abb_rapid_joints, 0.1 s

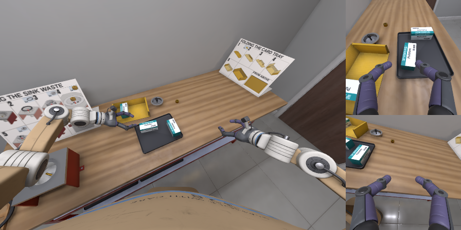R joints -7 51 -18 125 -20 -37 135, 419 -269 151, 76 30 -57, 46 -88 14, 55, tips 0 -36 146, 0 35 147. L joints 32 30 -12 62 -74 -6 102, 481 225 102, 34 -73 -59, -91 -42 0, 52, tips 0 35 146, 0 -34 146. Torso joints 635. Base. Head 0 52. Camera 90 0 648, 62 0 -79, 0 -100 0
T_ROB_R: MoveAbsJ [-6.8,50.8,-18.4,125.0,-19.7,-37.1,135.0], vmax, fine, tool0;
T_ROB_R: g_MoveTo 55.0;
T_ROB_R: Set_thumb [0.0,-36.2,146.1];
T_ROB_R: Set_index [0.0,35.4,146.9];
T_ROB_L: MoveAbsJ [31.6,30.4,-12.3,62.3,-74.1,-6.0,102.1], vmax, fine, tool0;
T_ROB_L: g_MoveTo 52.4;
T_ROB_L: Set_thumb [0.0,34.8,145.8];
T_ROB_L: Set_index [0.0,-34.1,146.4];
Set_torso [635.4];
Set_base [0.0,0.0,0.0];
Set_head [0.0,51.6];

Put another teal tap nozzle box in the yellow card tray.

T_ROB_R: MoveAbsJ [-6.9,50.9,-18.3,125.2,-19.8,-37.2,135.1], vmax, fine, tool0;
T_ROB_R: Set_thumb [0.0,-36.4,146.1];
T_ROB_R: Set_index [0.0,35.9,147.1];
T_ROB_L: MoveAbsJ [41.9,32.1,-26.4,50.3,-76.9,4.7,94.9], vmax, fine, tool0;
T_ROB_L: g_MoveTo 52.5;
T_ROB_L: Set_thumb [0.0,34.5,145.8];
T_ROB_L: Set_index [0.0,-33.9,146.4];
Set_base [-0.1,0.2,0.0];
